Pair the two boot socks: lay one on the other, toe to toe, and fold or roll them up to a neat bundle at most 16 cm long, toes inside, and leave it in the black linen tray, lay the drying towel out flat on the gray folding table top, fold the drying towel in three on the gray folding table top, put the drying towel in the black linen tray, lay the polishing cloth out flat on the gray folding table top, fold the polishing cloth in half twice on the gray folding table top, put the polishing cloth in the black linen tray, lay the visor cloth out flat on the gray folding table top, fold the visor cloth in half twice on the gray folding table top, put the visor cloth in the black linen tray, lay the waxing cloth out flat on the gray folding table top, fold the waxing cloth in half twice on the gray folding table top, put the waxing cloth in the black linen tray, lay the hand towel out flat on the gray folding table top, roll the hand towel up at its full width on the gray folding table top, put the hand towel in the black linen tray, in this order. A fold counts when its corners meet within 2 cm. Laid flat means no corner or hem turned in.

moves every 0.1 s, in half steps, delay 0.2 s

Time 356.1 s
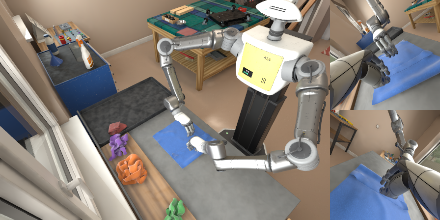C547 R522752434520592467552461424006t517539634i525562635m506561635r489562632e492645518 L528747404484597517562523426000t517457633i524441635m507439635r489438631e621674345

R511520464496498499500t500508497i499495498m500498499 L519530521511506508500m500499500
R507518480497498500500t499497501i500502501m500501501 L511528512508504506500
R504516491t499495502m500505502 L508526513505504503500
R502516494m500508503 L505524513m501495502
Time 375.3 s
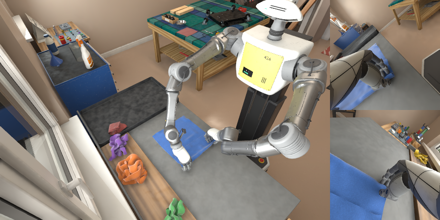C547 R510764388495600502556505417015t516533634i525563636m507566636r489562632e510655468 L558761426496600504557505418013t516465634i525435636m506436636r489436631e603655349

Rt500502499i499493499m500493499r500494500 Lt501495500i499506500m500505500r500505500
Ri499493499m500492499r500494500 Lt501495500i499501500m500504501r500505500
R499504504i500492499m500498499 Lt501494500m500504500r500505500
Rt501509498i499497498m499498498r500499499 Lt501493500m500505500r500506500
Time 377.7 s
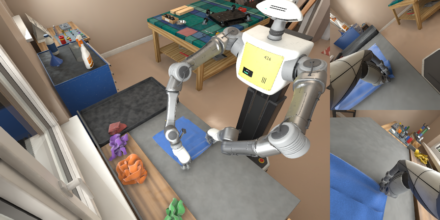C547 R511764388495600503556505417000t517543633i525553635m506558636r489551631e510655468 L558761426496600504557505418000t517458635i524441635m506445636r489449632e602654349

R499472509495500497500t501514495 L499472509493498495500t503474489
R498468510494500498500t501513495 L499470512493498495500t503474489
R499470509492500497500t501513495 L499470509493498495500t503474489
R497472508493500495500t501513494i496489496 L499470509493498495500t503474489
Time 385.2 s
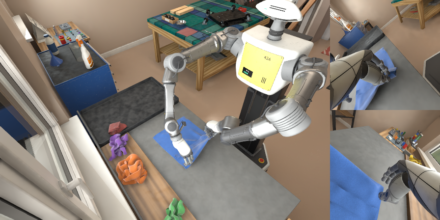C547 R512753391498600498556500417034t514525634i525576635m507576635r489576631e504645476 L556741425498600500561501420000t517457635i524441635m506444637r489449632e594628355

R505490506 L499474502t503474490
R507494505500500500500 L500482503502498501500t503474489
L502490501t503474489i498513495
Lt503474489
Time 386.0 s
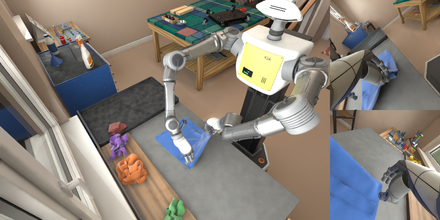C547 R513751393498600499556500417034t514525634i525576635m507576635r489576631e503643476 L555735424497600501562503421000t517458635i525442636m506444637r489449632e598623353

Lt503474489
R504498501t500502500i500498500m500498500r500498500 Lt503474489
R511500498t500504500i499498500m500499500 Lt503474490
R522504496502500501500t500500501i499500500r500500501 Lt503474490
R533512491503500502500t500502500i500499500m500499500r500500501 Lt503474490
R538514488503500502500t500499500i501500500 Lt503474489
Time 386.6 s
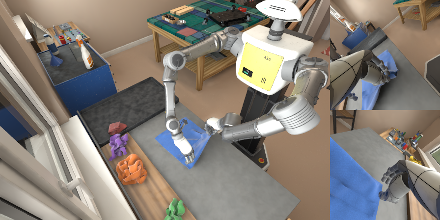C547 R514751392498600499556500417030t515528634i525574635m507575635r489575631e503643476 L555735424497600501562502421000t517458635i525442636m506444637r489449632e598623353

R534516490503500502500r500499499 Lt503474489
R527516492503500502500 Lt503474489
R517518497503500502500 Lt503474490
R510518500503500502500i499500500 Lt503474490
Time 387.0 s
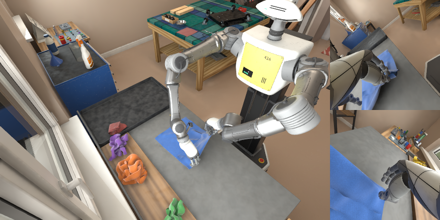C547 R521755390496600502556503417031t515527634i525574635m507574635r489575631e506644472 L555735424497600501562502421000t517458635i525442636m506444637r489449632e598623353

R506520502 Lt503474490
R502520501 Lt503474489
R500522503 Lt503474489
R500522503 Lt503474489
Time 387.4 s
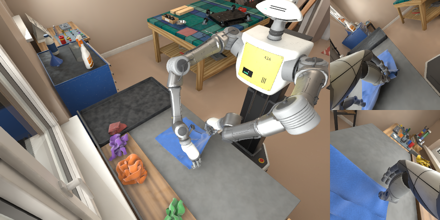C547 R523759390495600504556506417031t515527634i525574635m507574635r489575631e508646469 L555735424497600501562502421000t517458635i525442636m506444637r489449632e598623353

R499518502 Lt503474490
R499512502 Lt503474490
Lt503474490
R502500501 Lt503474489
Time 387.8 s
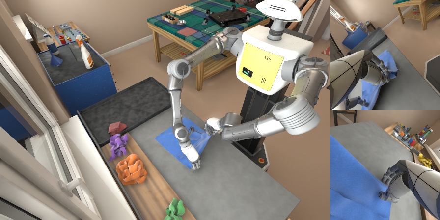C547 R522764390495600504556506417031t515527634i524574635m507574635r489575631e509651469 L555735424497600501562502421000t517458635i525442636m506444637r489449632e598623353

Lt503474489
Lt503474489
Lt503474490
Lt503474490
R500500503 Lt503474490
R500502503 Lt503474489
Lt503474489
R502504501 Lt503474489
Ri501500500 Lt503474490
R502502504 Lt503474490
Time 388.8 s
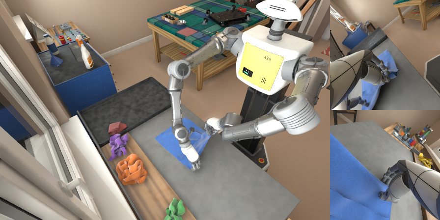C547 R522764390495600503556505417031t515527634i524574635m507574635r489575631e509652469 L555735424497600501562502421000t517458635i525442636m506444637r489449632e598623353

Rm500501500 Lt503474490
Lt503474489
Ri500501500 L502498504t503474489
Ri500501501 Lt503474489
Lt503474490
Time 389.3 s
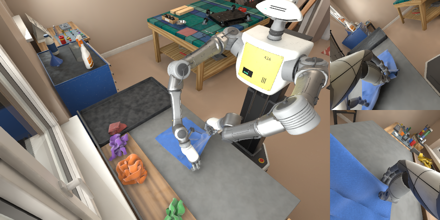C547 R522764389495600503556505417031t515527634i525573635m507574635r489575631e509652469 L555735424497600501562502422000t517458635i525442636m506444637r489449632e598623353

Ri500502501 Lt503474490
Lt503474490
Rt500501500i500499500m500499500r500499500 Lt503474489
Rt501504500i500495500m500496500r500496500 Lt503474489
Lt503474489
Rt501504500i500494500m500496500r500496500 Lt503474490
Rt501504500i500494499m500496500r500496500 Lt503474490
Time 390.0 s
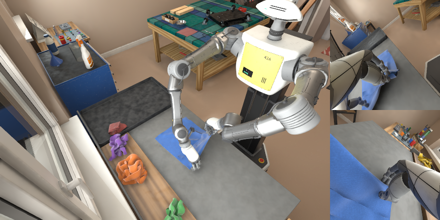C547 R523764389495600503556505417027t515529634i525572636m507572635r489572631e509652469 L555735424497600501562502421000t517458635i525442636m506444637r489449632e598623353

Ri500494499m500496500r500496500 Lt503474490
Rt500503500i500494500m500495500r500496500 Lt503474489
R500502503t501503500m500495500r500496500 Lt503474489
Rt501504500i500496500m500495500r500496500 Lt503474489
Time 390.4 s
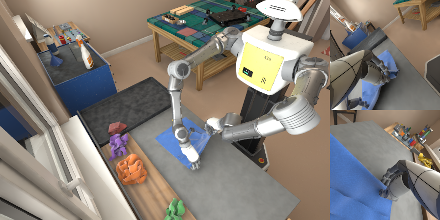C547 R523764390495600503556505417017t516533634i525565635m507567635r489567631e509652469 L555735424497600501562502421000t517458635i525442636m506444637r489449632e598623353

Rt501504500i500494500m500495500r500496500 Lt503474490
Rt501504500i500494500m500495500r500496500 Lt503474490
Rt501504500i500494500m500495500r500496500 Lt503474490
Rt501504500i500493499m500494499r500496500 Lt503474489
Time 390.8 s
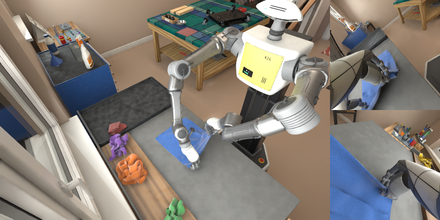C547 R523764389495600503556505417008t516536634i525561636m507562636r489562631e509652469 L555735424497600501562503421000t517458635i525442636m506444637r489449632e598623353

Rt501505500i500493498m500493499r500496500 Lt503474489
Rt501504500i499494498m499493499r500496500 Lt503474489
Rt500502499m499496499r500496500 Lt503474490
Rt501508498r500494500 Lt503474490
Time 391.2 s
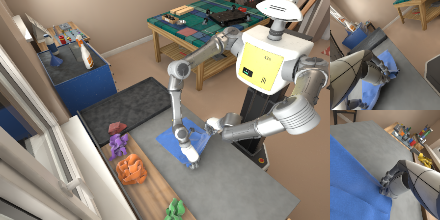C547 R522764389495600503556505417004t516537635i526556636m507559636r489558631e509652468 L555735424497600501562503421000t517458635i525442636m506444637r489449632e598623353

Rt502513497i498493498m500496498 Lt503474490
Rt502515496i498492498m500495498 Lt503474489
Rt502515496 Lt503474489
Rt502515496i498492497 Lt503474489
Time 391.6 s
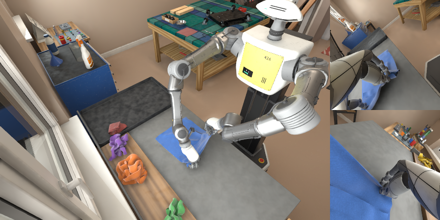C547 R522764389495600503556506417003t516537635i526556636m507558636r489552631e509652468 L555735424497600501562502421000t517458635i525442636m506444637r489449632e598623353

Rt502515495m499494497 Lt503474490
Rt502521493i497490496m499492496 Lt503474490
Rt503526491i496487495m499491496 Lt503474490
Rt503527491 Lt503474489
Rt503527490 Lt503474489
Rt503526490i497486494 Lt503474489
Rt503525490m500490495 Lt503474490
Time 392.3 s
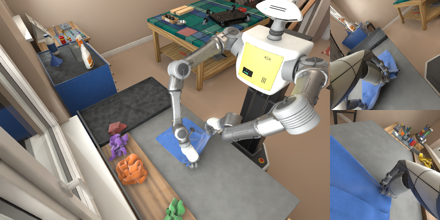C547 R522764389495600503556506417001t516538635i525554636m506558636r489551631e509652468 L555735424497600501562502421000t517458635i525442636m506444637r489449632e598623353

Rt503524491 Lt503474490
Rt503524491 Lt503474490
Rt503524491 Lt503474489
R502502504t503524491 Lt503474489
R502496504498500499500t503524491 Lt503474489
R499488504t503524491 Lt503474490
R497478505498500499500t503524491 Lt503474490
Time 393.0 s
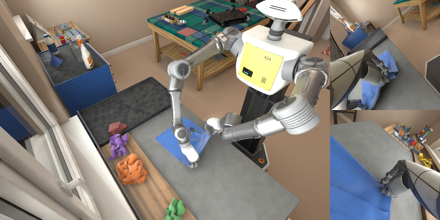C547 R522764390495600503556506417000t517540635i527554636m507558636r489551631e509652468 L555735424497600501562502421000t517458635i525442636m506444637r489449632e598623353

R497472505497500498500t503524491 Lt503474490
R497470505497500498500t503524491 Lt503474489
R495470504497500498500t503524491 Lt503474489
R496470502497500498500t503524491 Lt503474489
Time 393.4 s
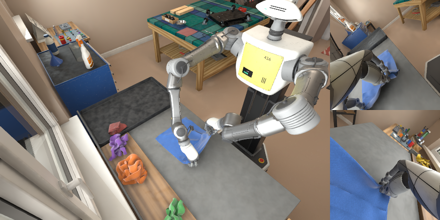C547 R522761390496600502556504417000t517541635i527554636m507558637r489551631e507649471 L555735424497600501562502421000t517458635i525442636m506444637r489449632e598623353

R498472503t503524491 Lt503474490
R498478503498500499500t503524491 Lt503474490
R499486502t503524491 Lt503474490
Rt503524491 Lt503474489
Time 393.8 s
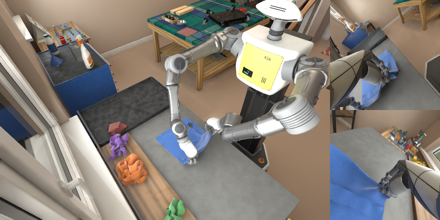C547 R520755390497600500556501417000t517541635i527554636m507558637r489551631e505645473 L555735424497600501562502421000t517458635i525442636m506444637r489449632e598623353

R499496502t503524491 Lt503474489
R500498503t503524491 Lt503474489
Rt503524491 Lt503474490
Rt503524491 Lt503474490
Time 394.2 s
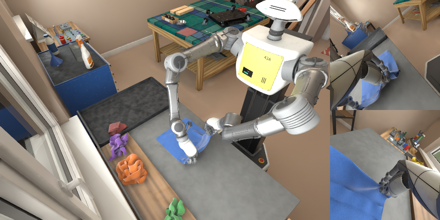C547 R520753390498600499556501417000t517541635i527554636m507558637r489551631e505644474 L555735424497600501562502421000t517458635i525442636m506444637r489449632e598623353

Rt503524491 Lt503474490
Rt503524491 Lt503474489
Rt503524491 Lt503474489
Rt503524491 Lt503474489
Rt503524491 Lt503474490
Rt503524491 Lt503474490
Rt503524491 Lt503474490
Rt503524491 Lt503474489
Rt503524491 Lt503474489
Rt503524491 Lt503474489
Rt503524491 Lt503474490
Rt503524491 Lt503474490
Rt503524491 Lt503474490
Rt503524491 Lt503474489
Rt503524491 Lt503474489
Rt503524491 Lt503474489
Rt503524491 Lt503474490
Rt503524491 Lt503474490
Rt503524491 Lt503474490
Rt503524491 Lt503474489
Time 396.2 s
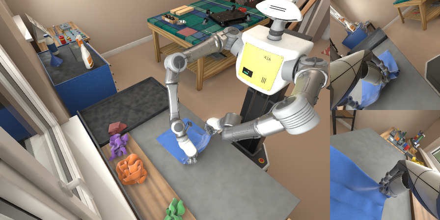C547 R520753390498600499556501417000t517541635i527554636m507558637r489551631e505644474 L555735424497600501562502421000t517458635i525442636m506444637r489449632e598623353

Rt503524491 Lt503474489
Rt503524491 Lt503474489
Rt503524491 Lt503474490
Rt503524491 Lt503474490
Rt503524491 Lt503474490
Rt503524491 Lt503474489
Rt503524491 Lt503474489
Rt503524491 Lt503474489
Rt503524491 Lt503474490
Rt503524491 Lt503474490
R499492502t503524491 Lt503474490
R496484502t503524491 L502496504t503474489
R491470506t503524491 L501492506t503474489
R489460509t503524491 L501490508t503474489
R486454512t503524491 L501488513t503474490
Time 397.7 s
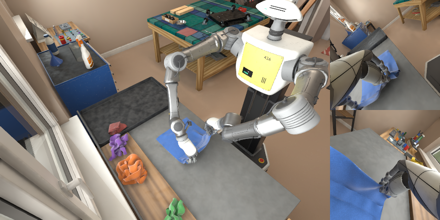C547 R519751390498600499556501417000t517541635i527555636m507558637r489551631e505643474 L555734424497600501562502422000t517458635i525442636m506444637r489449632e598623353

R485456514t503524491 L500486514t503474490
R482456515t503524491 L497484515t503474490
R484458516t503524491 L498484516t503474489
R483456517498500499500t503524491 L497482518498500499500t503474489
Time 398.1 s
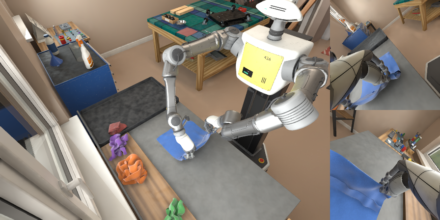C547 R516742393497600499556501417000t517541635i527555636m507558637r489551631e503635477 L554732426497600501562502422000t517458635i525442636m506444637r489449632e596620355

R483458520t503524491 L496480517498498499500t503474489
R481456523498502499500t503524491 L493474520497496498500t503474490
R483456525497502498500t503524491 L493468524t503474490
R480456525497502498500t503524491 L490464527497498498500t503474490
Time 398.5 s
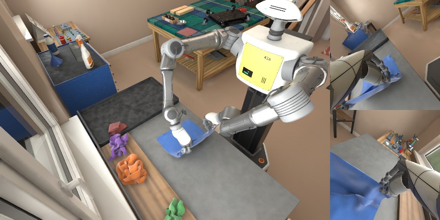C547 R512733396498600498556499417000t517541635i527555636m507558637r489551631e501628481 L553728429498600500563501422000t517458635i525442636m506445637r489449632e593615359

R479460527t503524491 L490466527497496498500t503474490
R480464528498502499500t503524491 L486470527t503474489
R482470529497502498500t503524491 L483476527498496499500t503474489
R478482531497502498500t503524491 L482482529497498498500t503474490
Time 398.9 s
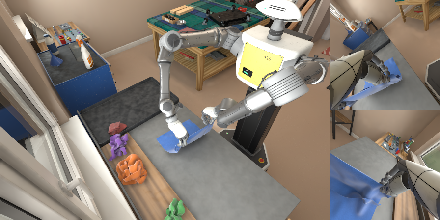C547 R507725401499600496554497416000t517541635i527555636m507558637r489551631e499622488 L551721434500600498565498424000t517458635i525441636m506444637r489449632e589605368

R479492534498502496500t503524490 L481490531497498498500t503474490
R477498535496502495500t503524490 L479496534495498497500t503474490
R476498537493500495500t503524491 L478498538495500497500t503474490
R474500540492500497500t503524491 L476498542495500497500t503474490
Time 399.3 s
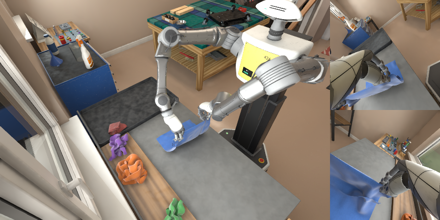C547 R502722408501600494553494415000t517541635i527555636m507558637r489551631e497620496 L546718440502600496566495425000t517458635i525441636m506444637r489449632e585600376

R474500540493500495500t503524491 L474498543493500495500t503474490
R479500534495500497500t503524491 L476498537t503474489
R484498526497500498500t503524491 L485498528497500498500t503474489
R492498514t503524491 L492498514t503474490
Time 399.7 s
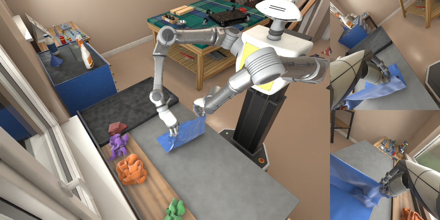C547 R496722415504599488553488416000t517541635i527555636m507558637r489551631e494623507 L540718449506599491565490425000t517457636i525441636m506444637r489449632e578599387

R499498504t503524490 L499498504t503474490
Rt503524490 Lt503474490
Rt503524491 L506498499499500502500t503474490
Rt503524491 Lt503474490
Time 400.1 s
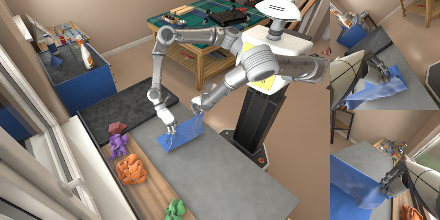C547 R494722418505599487552486416000t517541635i527555636m507558637r489551631e494624510 L538719452507599491565488425000t517457636i525441636m506444637r489449632e576599391

Rt503524491 Lt503474490
Rt503524491 Lt503474490
Rt503524491 Lt503474489m500510495
Rt503524491 Lt503474489
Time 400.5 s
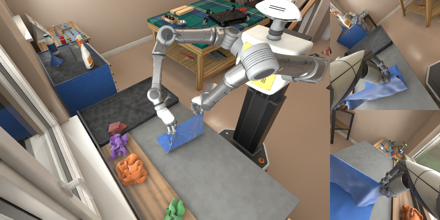C547 R494722418505599487552486416000t517541635i527555636m507558637r489551631e494624510 L538718452507599490565488425000t517457636i525441636m506444637r489449632e576598393

R503498500t503524491 L503500500t503474490
Rt503524491 L503500500t503474490
R504498498t503524490 L502500497t503474490
Rt503524490 Lt503474490
